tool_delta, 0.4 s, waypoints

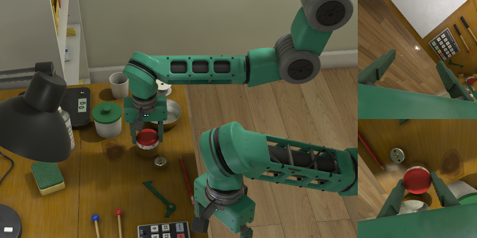R -98 1161 1148, 0 100 0, -100 0 -6, 61. L 71 952 675, 0 100 0, -65 0 76, 104. Base. Camera 1205, -1 69 73, 100 1 0

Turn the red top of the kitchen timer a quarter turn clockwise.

R500496509500500511490 B500500500
